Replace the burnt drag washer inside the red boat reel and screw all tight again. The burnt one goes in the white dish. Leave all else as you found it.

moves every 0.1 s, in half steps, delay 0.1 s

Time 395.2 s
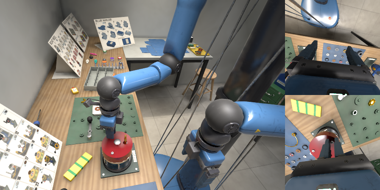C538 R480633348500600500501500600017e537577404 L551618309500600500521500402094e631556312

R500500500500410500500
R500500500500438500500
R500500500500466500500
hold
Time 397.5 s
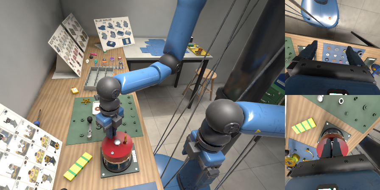C538 R480633347500600500570500571009e537577404 L551618309500600500521500402094e631556312

R501500502500606500500
R501500502501606502500
R501500502500606500500
R501500502500606500500
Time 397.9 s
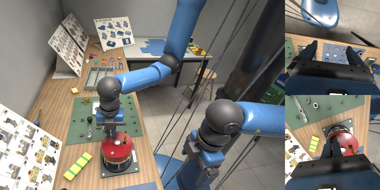C538 R480633347500600500600500498009e537577404 L551618309500600500521500402094e631556312

R501500502500606500500
R501500502500606500500
R501500502500606500500
R501500502500606500500
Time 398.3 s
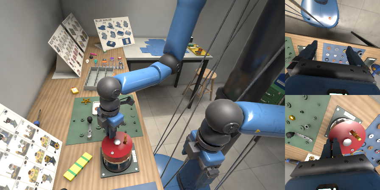C538 R480633347500600500568500427009e537577404 L551618309500600500521500402094e631556312

R501500502500606500500
R501500502500606500500
R501500502500604500500
R501500502500604500500
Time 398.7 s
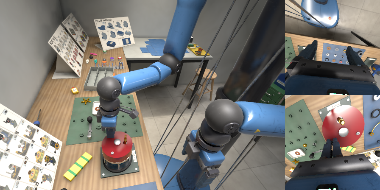C538 R480634348500600500494500400009e537577404 L551618309500600500521500402094e631556312

R501500502500606500500
R501500502498606501500
R501500502498606501500
R501500502500606500500
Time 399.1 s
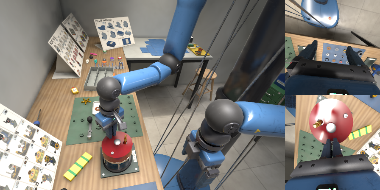C538 R480634348500600500418500443009e537577404 L551618309500600500521500402094e631556312

R500500500500606500500
R500500500500606500500
R500500500500606500500
R500500500498590501500
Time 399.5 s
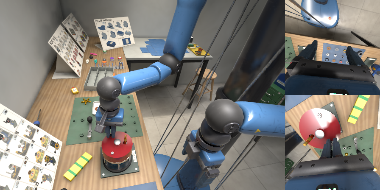C538 R480634348500600500401500510009e537577404 L551618309500600500521500402094e631556312

R500500500500562500500
R500500500500534500500
R500500500500514500500
hold
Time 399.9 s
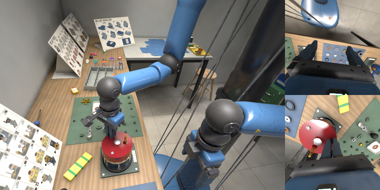C538 R480634348500600500418500558009e537577404 L551618309500600500521500402094e631556312

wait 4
R500502500
hold
hold
R500502500500500500514
R500502500500500500507
hold
hold
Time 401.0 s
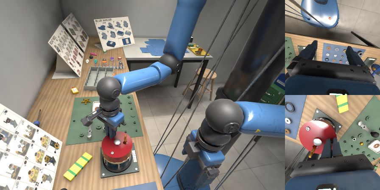C538 R480634348500600500419500558009e537577404 L551618309500600500521500402094e631556312

hold
hold
R500500500500490500500
R500500500500476500500
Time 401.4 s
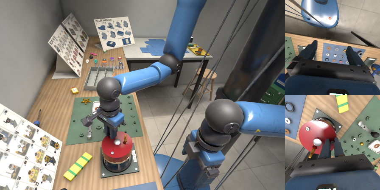C538 R480634348500600500419500558016e537577404 L551618309500600500521500402094e631556312

R500498500500452500500
R500498500500420500500
R500500500500400500500
R500500500500396500500
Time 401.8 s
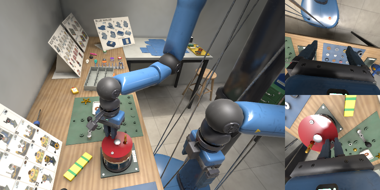C538 R480634348500600500403500524016e537577404 L551618309500600500521500402094e631556312

R500500500500394500500
R500500500500394500500
R500500500500394500500
R500500500500394500500
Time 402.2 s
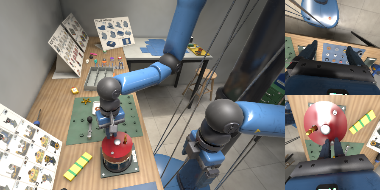C538 R480634348500600500421500438016e537577404 L551618309500600500521500402094e631556312

R500498500500394500500
R500498500500394500500
R500500500502396499500
R500500500502394499500
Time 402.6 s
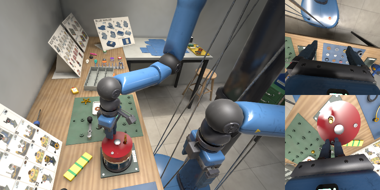C538 R480634348500600500480500402016e537577404 L551618309500600500521500402094e631556312

R500500500500394500500
R500500500500394500500
R501500502500394500500
R500498500500394500500
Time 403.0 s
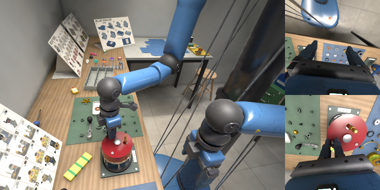C538 R480634348500600500557500418016e537577404 L551618309500600500521500402094e631556312

R500500500500394500500
R500500500500394500500
R500500500500394500500
R500498500500394500500
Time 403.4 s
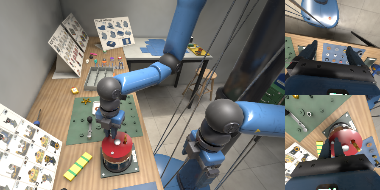C538 R480634348500600500599500485016e537577404 L551618309500600500521500402094e631556312

R500500500500394500500
R500500500501394502500
R500500500501396502500
R500500500500396500500
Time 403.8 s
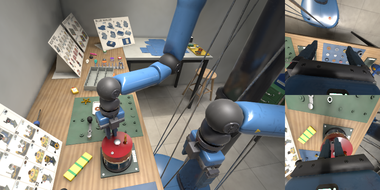C538 R480634348500600500579500561016e537577404 L551618309500600500521500402094e631556312

R500500500500394500500
R500498500500394500500
R500498500500394500500
R500500500500394500500
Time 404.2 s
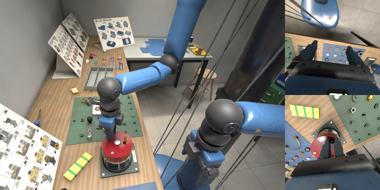C538 R480634348500600500501500600016e537577404 L551618309500600500521500402094e631556312

R500500500500410500500
R500500500500438500500
R500500500500466500500
R500500500500486500500
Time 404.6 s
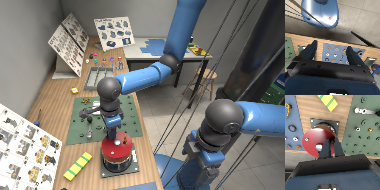C538 R480634348500600500448500585016e537577404 L551618309500600500521500402094e631556312

hold
hold
R500498500500502500484
hold
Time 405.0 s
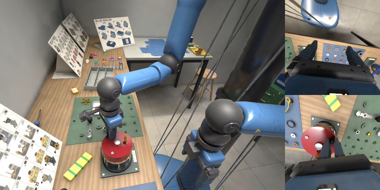C538 R480634348500600500443500582016e537577404 L551618309500600500521500402094e631556312

hold
hold
hold
hold
R501500502500508500500
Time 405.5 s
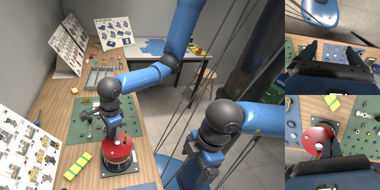C538 R480634348500600500443500582010e537577404 L551618309500600500521500402094e631556312

R501500502500522500500
R501500502500548500500
R500500500500580500500
R500500500500600500500
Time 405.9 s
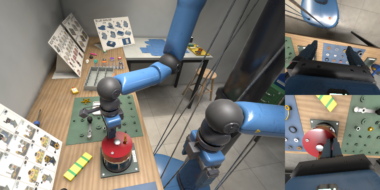C538 R480634348500600500468500595010e537577404 L551618309500600500521500402094e631556312

R500500500500604500500
R501500502500606500500
R501500502500606500500
R501500502500606500500
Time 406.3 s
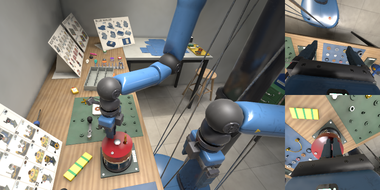C538 R480634348500600500536500593010e537577404 L551618309500600500521500402094e631556312

R501500502500606500500
R501500502500606500500
R501500502500606500500
R501500502500606500500
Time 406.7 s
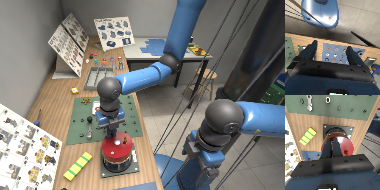C538 R480634348500600500596500528010e537577404 L551618309500600500521500402094e631556312

R501500502500604500500
R501500502499606498500
R501500502499606498500
R501500502500606500500
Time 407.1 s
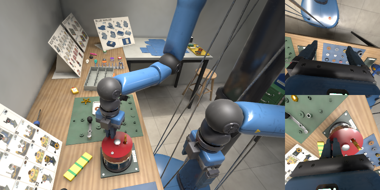C538 R480634348500600500591500459010e537577404 L551618309500600500521500402094e631556312

R501500502500606500500
R501500502500606500500
R501500502500606500500
R501500502500606500500
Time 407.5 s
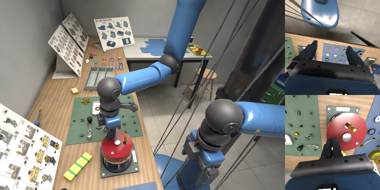C538 R480634348500600500534500406010e537577404 L551618309500600500521500402094e631556312

R501500502500606500500
R501500502498604501500
R501500502498606501500
R501500502500606500500
